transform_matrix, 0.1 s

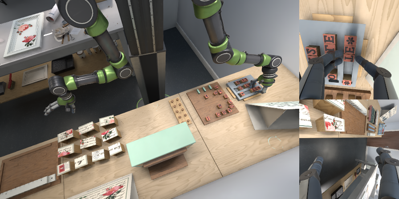R 218 -594 1083, 26 -72 -65, 22 -61 76, 126, tips 0 -75 146, 12 74 147, -12 74 147. L 208 729 899, -5 0 -100, 98 17 -5, 31, tips 0 24 145, 12 -23 147, -12 -23 147. Base. Camera 611 -22 1799, -46 -2 -89, 15 98 -10
right matrix: 0.940 0.219 0.262 0.218 0.342 -0.607 -0.718 -0.594 0.002 0.764 -0.645 1.083; gripper: 0.126; thumb: 0.000 -0.075 0.146; index: 0.012 0.074 0.147; middle: -0.012 0.074 0.147
left matrix: -0.168 0.985 -0.047 0.208 0.986 0.168 0.002 0.729 0.010 -0.046 -0.999 0.899; gripper: 0.031; thumb: 0.000 0.024 0.145; index: 0.012 -0.023 0.147; middle: -0.012 -0.023 0.147
base: 0.000 0.000 0.000

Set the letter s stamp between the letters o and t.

right matrix: 0.940 0.219 0.262 0.218 0.342 -0.608 -0.716 -0.594 0.002 0.763 -0.647 1.083
left matrix: -0.168 0.985 -0.047 0.209 0.986 0.168 0.001 0.727 0.009 -0.046 -0.999 0.916; index: 0.012 -0.022 0.147; middle: -0.012 -0.024 0.147
